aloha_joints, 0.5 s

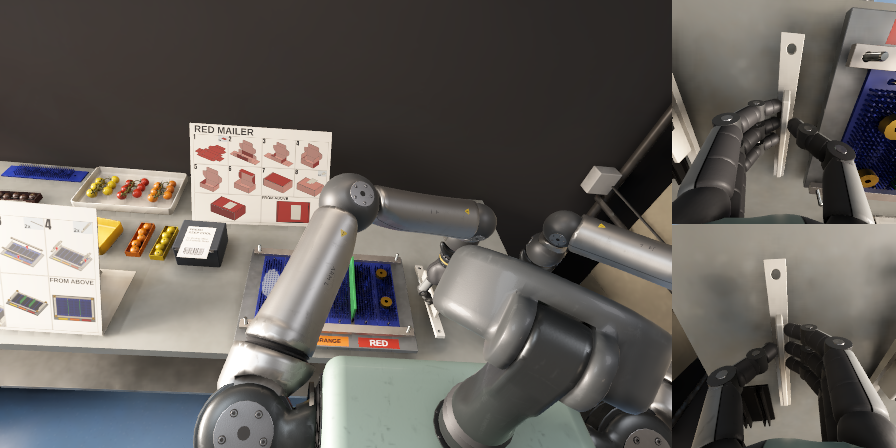R joints 124 58 -129 114 -73 14 52, 473 -335 28, 0 5 -100, 0 100 5, 7, tips 0 -16 143, 23 9 147, 0 9 146, -23 8 147. L joints 112 -15 -110 76 -66 28 94, 479 -163 42, -2 -4 -100, -2 100 -4, 7, tips 0 13 145, 23 -12 147, 0 -12 147, -23 -12 146. Torso joints 668. Base. Camera -81 181 806, 73 -8 -68, 0 -99 11
[1.955, -0.255, -1.928, 1.325, -1.160, 0.487, 1.638, 0.06, 0.000, 0.013, 0.145, 0.023, -0.012, 0.147, 0.000, -0.012, 0.147, -0.023, -0.012, 0.146, 2.167, 1.019, -2.250, 1.990, -1.266, 0.237, 0.903, 0.06, 0.000, -0.016, 0.143, 0.023, 0.009, 0.147, 0.000, 0.009, 0.146, -0.023, 0.008, 0.147, 0.668, 0.000, 0.000, 0.000]

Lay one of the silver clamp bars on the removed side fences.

[2.011, -0.069, -1.877, 1.453, -1.231, 0.485, 1.775, 0.25, 0.000, 0.025, 0.145, 0.023, -0.023, 0.147, 0.000, -0.024, 0.147, -0.023, -0.024, 0.147, 2.265, 0.960, -2.198, 1.967, -1.352, 0.356, 1.006, 0.26, 0.000, -0.028, 0.145, 0.023, 0.023, 0.147, 0.000, 0.023, 0.146, -0.023, 0.023, 0.147, 0.669, 0.000, 0.000, 0.000]
